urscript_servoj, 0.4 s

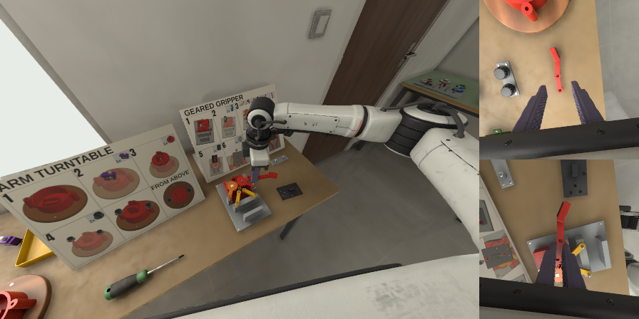R joints 80 31 -90 96 -99 86 -18, 466 -123 97, 0 0 -100, -99 12 0, 11. L joints 64 111 -99 67 -67 64 55, 132 757 79, 0 0 -100, -97 -25 0, 47. Torso joints 402. Base. Head -10 49. Camera 147 -14 568, 65 -12 -75, -17 -98 0
servoj([1.4012, 0.5459, -1.5673, 1.6769, -1.7295, 1.5045, -0.3157]) # right
rq_move(233) # right
servoj([1.1109, 1.9289, -1.7209, 1.1761, -1.1649, 1.1105, 0.9582]) # left
rq_move(161) # left
set_torso([0.402])
set_base([0.000, 0.000, 0.0000])
set_head([-0.1754, 0.8484])

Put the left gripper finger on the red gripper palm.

servoj([1.3608, 0.4277, -1.5413, 1.7428, -1.7662, 1.5463, 0.4559]) # right
rq_move(255) # right
set_base([0.000, 0.000, -0.0003])
